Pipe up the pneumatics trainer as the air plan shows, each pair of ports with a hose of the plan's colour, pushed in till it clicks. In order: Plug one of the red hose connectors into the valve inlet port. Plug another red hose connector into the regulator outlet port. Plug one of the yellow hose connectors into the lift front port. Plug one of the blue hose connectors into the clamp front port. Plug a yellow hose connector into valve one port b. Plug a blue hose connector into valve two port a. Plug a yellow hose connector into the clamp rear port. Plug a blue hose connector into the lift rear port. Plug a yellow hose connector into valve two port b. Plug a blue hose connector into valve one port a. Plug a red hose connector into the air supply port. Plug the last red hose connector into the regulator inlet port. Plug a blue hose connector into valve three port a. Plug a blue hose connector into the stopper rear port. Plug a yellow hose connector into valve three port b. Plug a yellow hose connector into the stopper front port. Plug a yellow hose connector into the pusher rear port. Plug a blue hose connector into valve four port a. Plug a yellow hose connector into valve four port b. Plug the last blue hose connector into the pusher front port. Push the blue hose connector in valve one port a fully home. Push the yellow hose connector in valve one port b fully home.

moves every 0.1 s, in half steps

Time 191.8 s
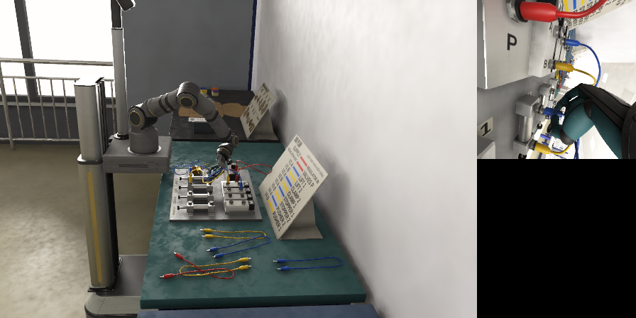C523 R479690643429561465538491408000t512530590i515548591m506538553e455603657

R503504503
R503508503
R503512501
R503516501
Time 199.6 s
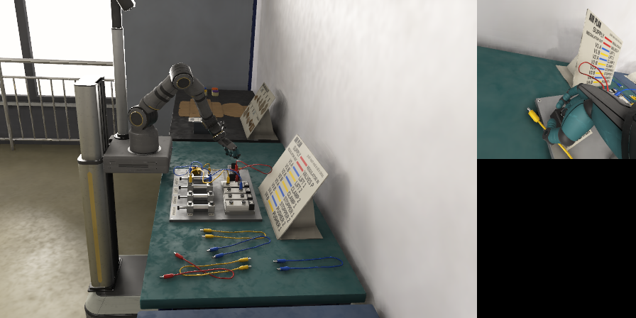C523 R505691705521595522573500431013t514521591i515558591m506536562e446587670

hold
hold
hold
R508504509506508504500t500497500i499503501
R518510521509516507500t500491500i499508500
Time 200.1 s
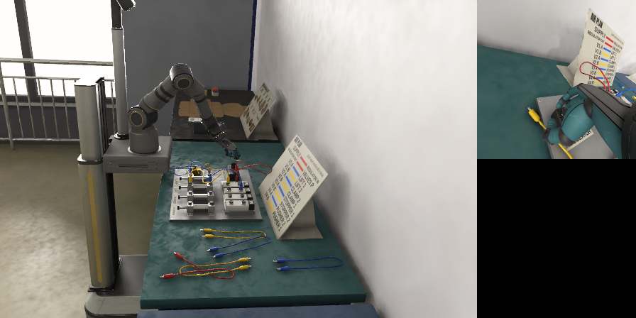C523 R505691705521595523573500432014t514521591i514558591m506536562e447587669

R527518534515526511500t499488501i498513502
R531524541517532514500t499485507i499517508
R531524543520534516500t499485512i499516513
R530522539517532514500t500489511
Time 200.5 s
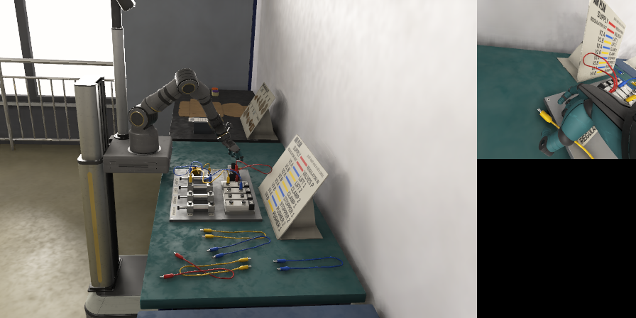C523 R510695711519594528561511422039t513505598i512577600m506536562e452593671

R525520533515526511500
R519520524512520508500
R513522516509512505500t500498501
R508524509506508504500
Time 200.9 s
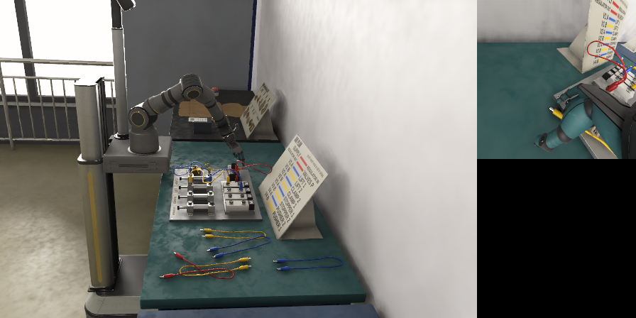C523 R513698716517593532551520416047t513499604i512581605m506536562e457598673

R504526505e515524500
R498528501e513522499
R490522498500500500500
R479514496
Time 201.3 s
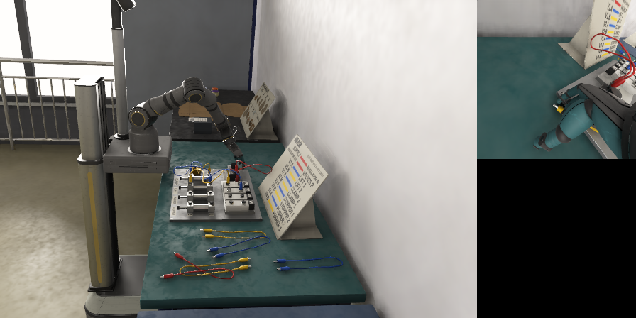C523 R513702717517593533549521415049t513497604i512581605m506536562e459602673

R470506500
R466502508
R468500518
R471500530
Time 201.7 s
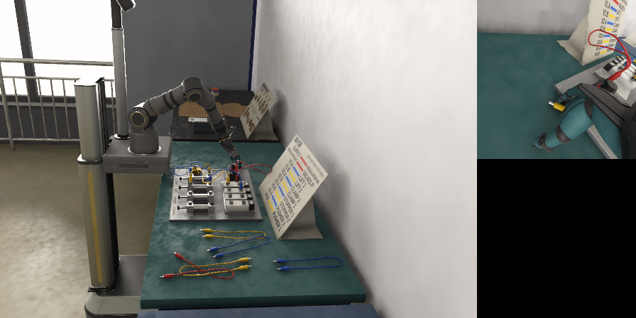C523 R508703717517593533549521416049t513497604i512581605m506536562e458600673

R474500535
R476500536
R483500527
hold
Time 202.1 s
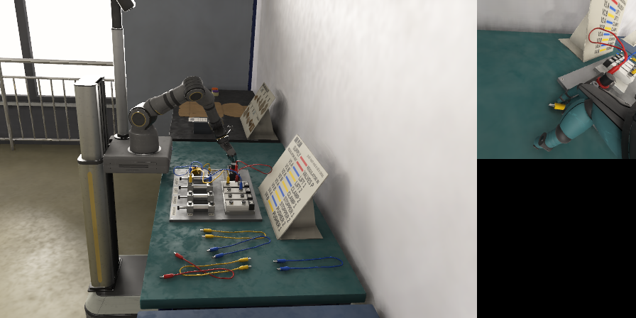C523 R505703723517593533549521416049t513497604i512581605m506536562e458601676

hold
hold
R500498500
hold
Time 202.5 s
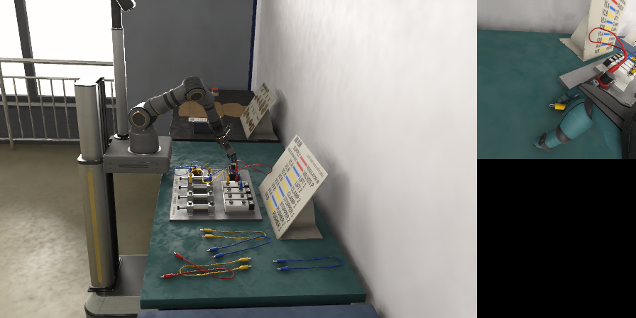C523 R504703724517593533549521416049t513497604i512581605m506536562e458601677

R501496497t500502498i500498497
R501482493500498500500t500506494i500492490
R501468487497494499500t500512487i501489487
R500468478494488496500t500511488i501490489
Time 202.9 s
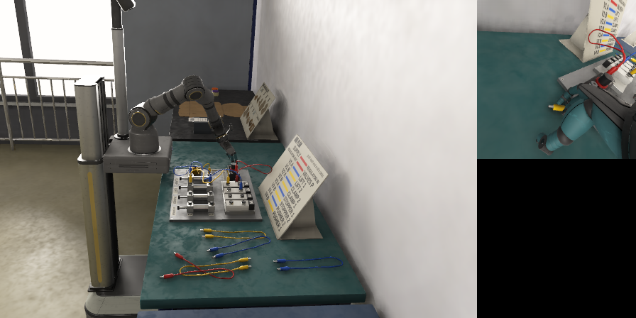C523 R504701723517593533550521416037t513504599i513572597m506536562e458599676

R496478469488480492500t500510492i501490495
R492492460485474489500t501509497i501490499
R490498456483470486500t500506499i500495500
R490500456483470486500i500495500
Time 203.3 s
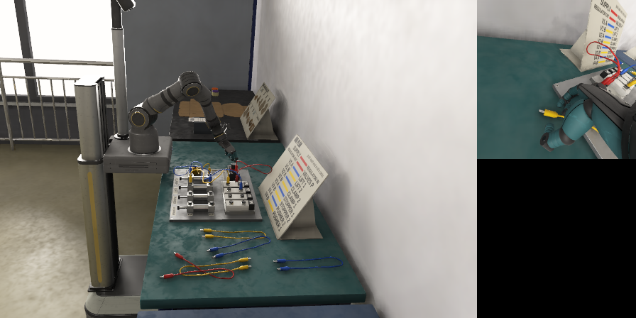C523 R504698718518594528561512421020t514516591i514561592m506536562e454595675

R492500460484472487500i500496500e488484488
R494500466487476490500t500501500
R495500472490480491500t500502500
R497500482t501504500
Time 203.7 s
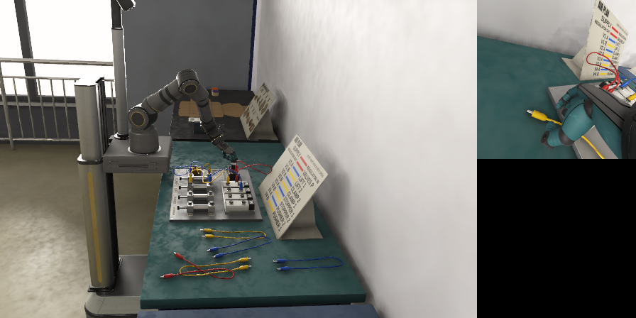C523 R502699712520595524571503430017t513518591i514557592m506536562e453593673

Rt500502499i500498499
Rt501505498i501494498m500500498
Rt500500499i500500499m499500500
Rt501501500i500502500
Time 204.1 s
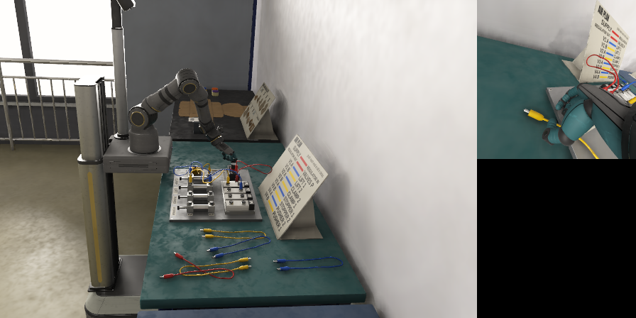C523 R502699711521595523573501432011t514522590i515554590m505536561e452592673

Ri499504501m500500501
R500500500498498501500
R506510504498492501500
R513520510498484501500
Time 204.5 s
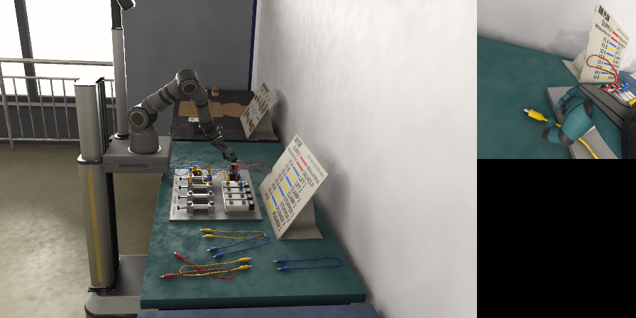C523 R502699711520595523574500433013t515522590i514557591m505536562e452593673

R519528514498480501500
R521530515498478501500
R519532514498480501500
R514532512498484501500
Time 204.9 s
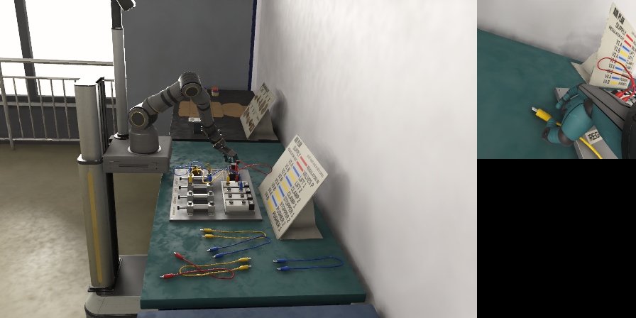C523 R505703713517596524581500441013t515522590i514557591m505536562e455596673

R509532511
R505532507
R503522503
R503514501
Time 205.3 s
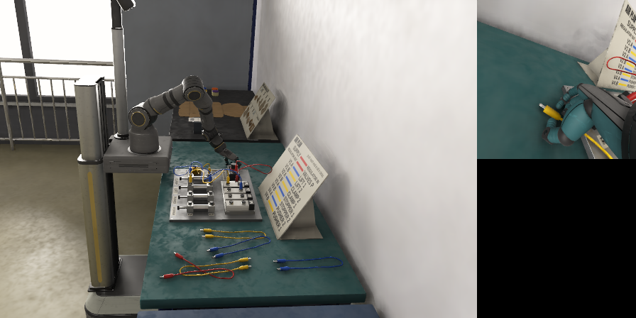C523 R506708715516596524583500445013t515522590i514557591m505536562e458600674

hold
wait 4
Rt500502501i500498501
Rt500505500i501496500
Ri501495500
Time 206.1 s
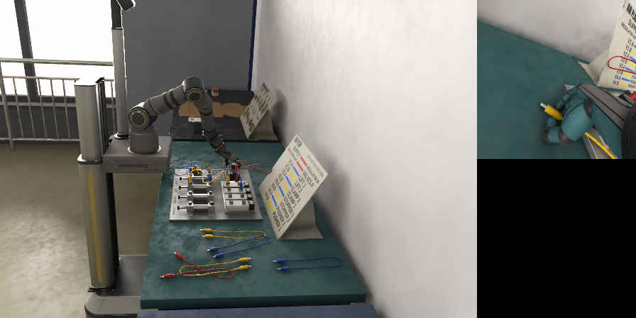C523 R506709715516596524583500444010t515523590i514556592m505536562e459601674

Ri501495500
Ri500495500
Ri500495500
Rt500502500i500495500
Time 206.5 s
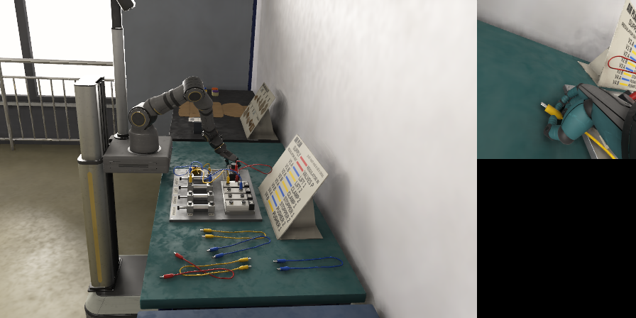C523 R506709715516596524583500444004t515527590i515550591m505536562e459601674

Ri501495500
Rt500501499i500498498
Rt501508496i502493495m500500498
Rt502514492i503488491m500500497
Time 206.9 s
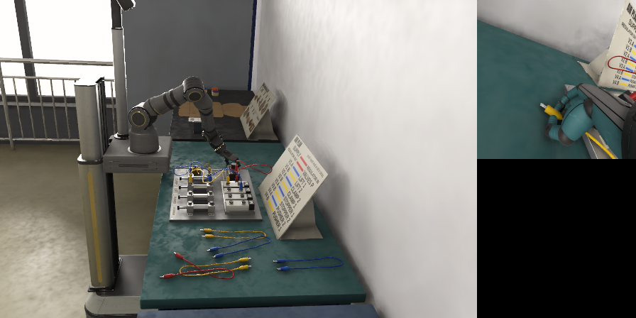C523 R506709715516596524583500444002t515527590i516547591m505536562e459601674

Rt501512494i502489493
Rt501508497i501492496m500500497
Rt500505499i501494498m500500497
hold
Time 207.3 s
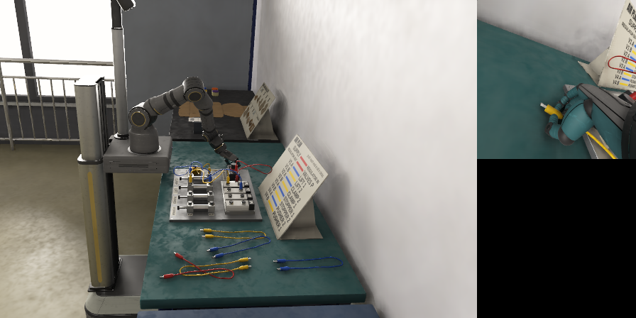C523 R506709715516596524583500444001t515529589i516547591m506537558e459601674

Rm500500497
hold
hold
Rt501506497m500500498
hold
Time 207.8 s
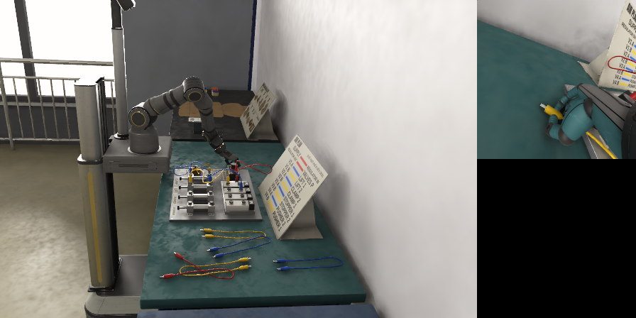C523 R506709715516596524583500444001t515528590i516547591m506537555e459601674

hold
hold
Rm500501499
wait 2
Re497494514
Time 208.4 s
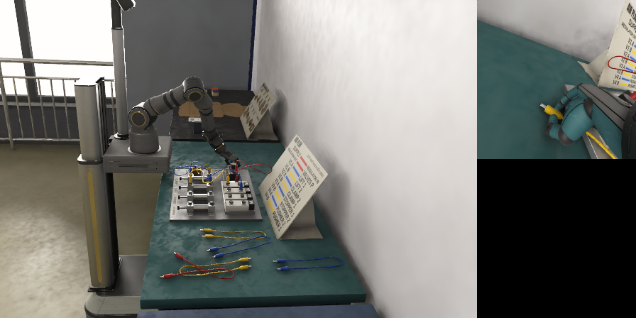C523 R506709715516596524583500444002t515528589i516547591m506538553e459601674

Re488478544
Re477466575
Re470462593
Re464468598
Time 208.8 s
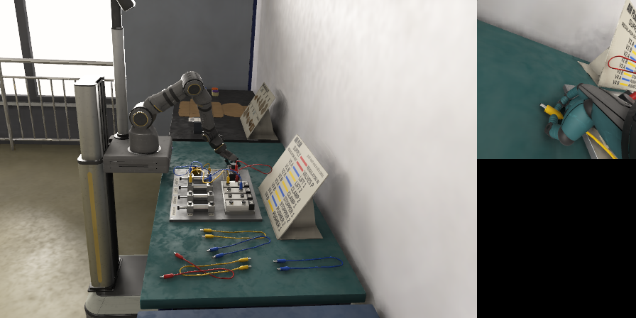C523 R506709715516596524583500445002t515528589i516547591m506538553e456597683

Rt501508497i501492496e461474597
Rt502510496i502491495e460482595
Rt501511495i502489494e459488593
Rt502513494i503488493e457496592
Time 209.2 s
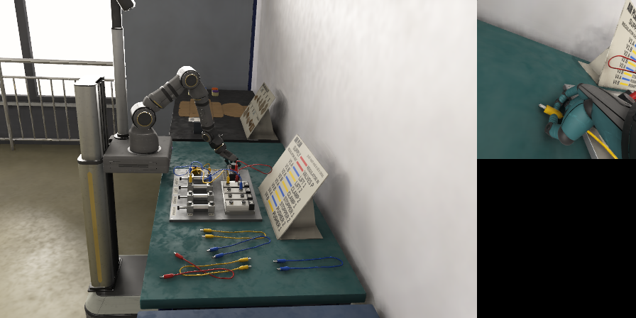C523 R506709715516596524583500445001t515529589i518547591m506538553e450593697

Rt501508497i499491495e455502589
Rt501506498i500493497e454508585
Rt502507497i502493496e454514581
Rt501507497i501493496e455518578
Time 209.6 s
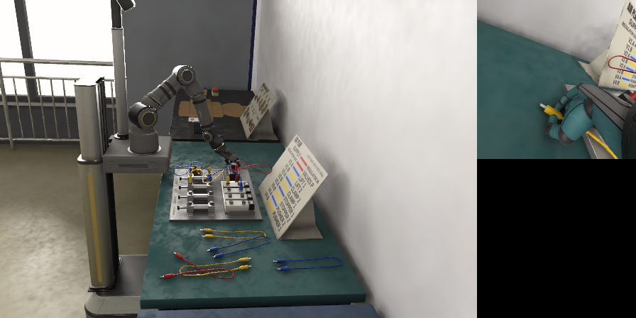C523 R506709715516596524583500445001t515528590i516547591m506538553e443594710

R501494497t501508496i501492495e455516567
R502466495497498499500t501507497i501493496e451494543
R502436488496494502500t501506498i501494497
R501416482489482505500
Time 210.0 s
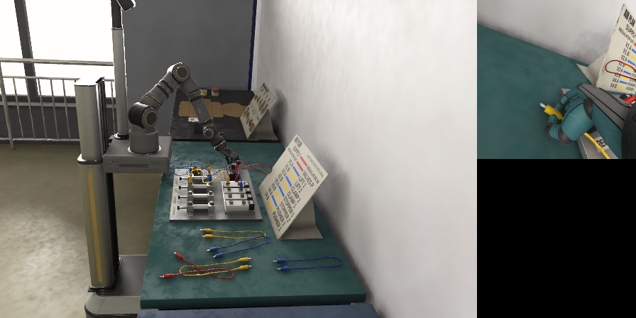C523 R506704714515596524584500446002t515528590i515547591m506538553e436594718

R502412475484470509500
R502418469479460511500
R503424462476456510500t501507497i502493496
R503430455473454509500
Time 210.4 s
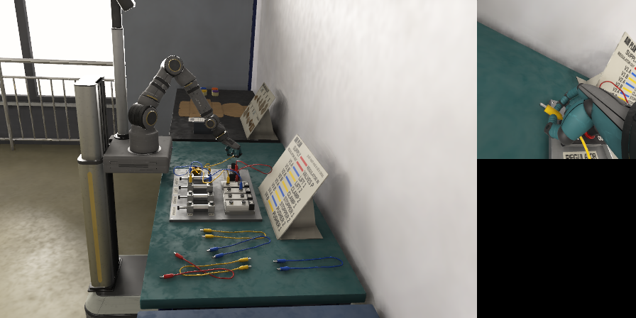C523 R506691709507599515593499464002t515528590i516547591m506538553e430585712

R503434451473452509500
R502438445473452507500
R501442441472452505500
R501446436471454504500
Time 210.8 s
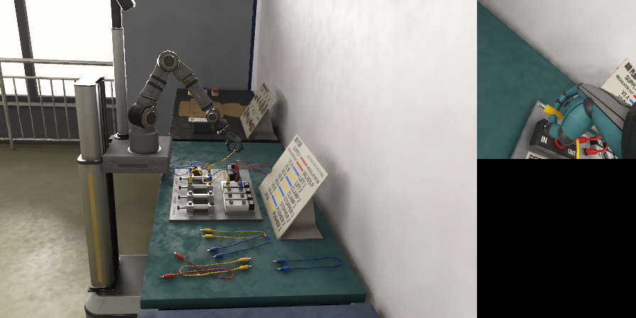C523 R506682701501600501599499489002t515528590i517547591m506538553e427578702

R501450432472454501500
R501454430472454501500
R499458426473454498500
R499464431475456498500
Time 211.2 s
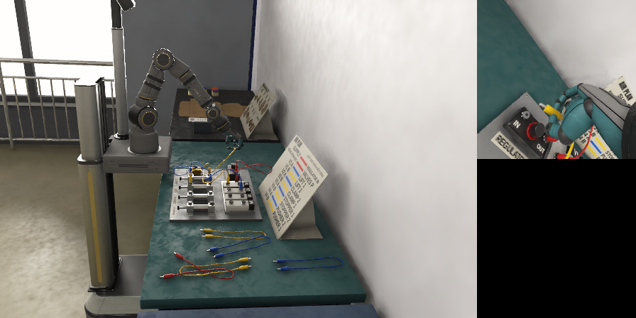C523 R506675690502599487599499514002t515528590i517547591m506538553e424574691

R500470435479460496500
R500474439481464495500
R500478444482470494500
R500482448484472494500
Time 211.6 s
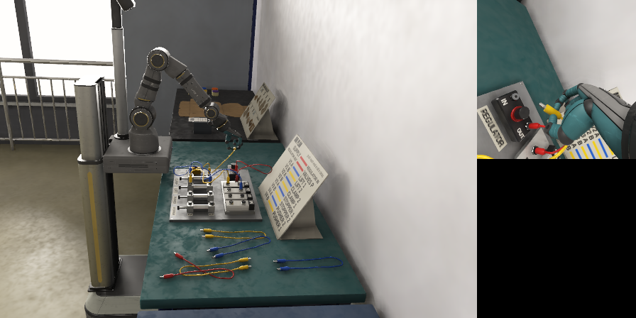C523 R506671680508597477595499532002t515528590i517547591m506538553e422572680

R500484450485474495500
R500486450485474495500
R501486447484472494500
R501488445485470491500
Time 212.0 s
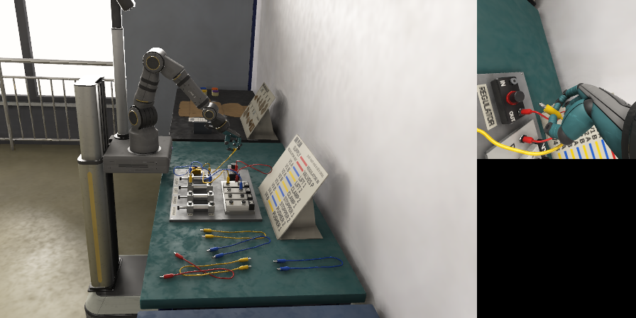C523 R506669673515594471589501546002t515528590i517547591m506538553e419572671

R499488437485466489500
R500488428483462486500
R499488420480458484500
R497492416481454482500
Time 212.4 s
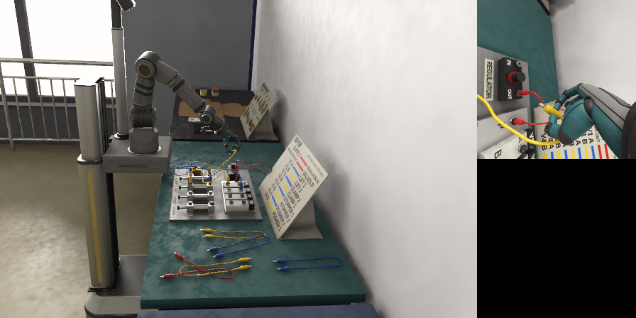C523 R506668662527590466578500563002t515528590i517547591m506538553e415574657

R497494416481454480500
R497500416482454477500t502508497
R498504418482454477500t502509496i500491495
R498510423484454477500t502508497i499493496
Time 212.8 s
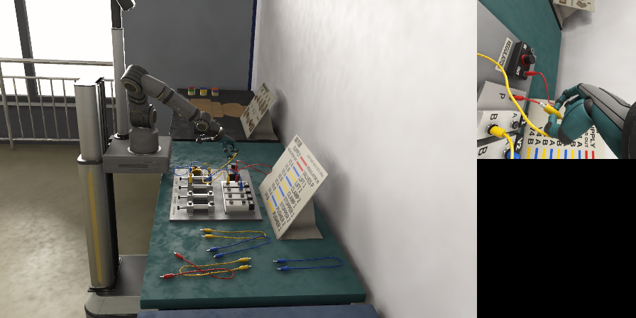C523 R506668650545583467559500580001t516528590i517547591m506538553e406585637

R498516425485454476500t501507497
R496520430487454475500t501508496i500492496
R495526432487454475500t499511495i502489494
R498530438489454474500t500513494i503488493e453654440
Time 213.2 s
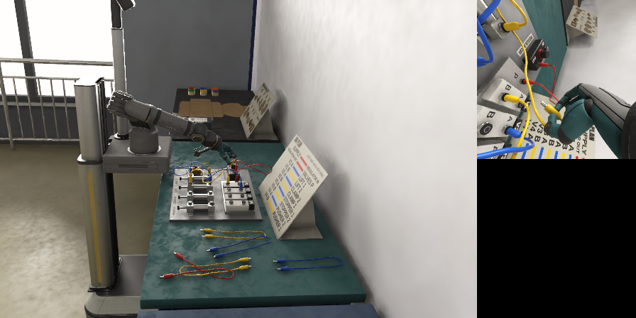C523 R506670639563574475538499593001t516528590i516547591m506538553e396606620

R497534442491454473500t499511495i502489494
R498538449493454473500t500507497i501492496
R498540455493454473500
R500542463495456474500t500508497
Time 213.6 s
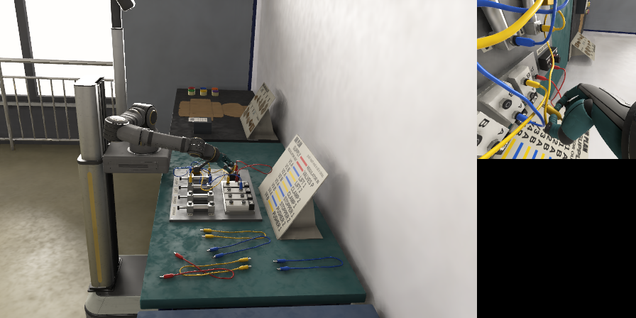C523 R506676631577563489514500599001t515528590i516547592m506538553e391629615

R501548471498464479500
R501558478498476486500
R501552487499486492500
R501536493
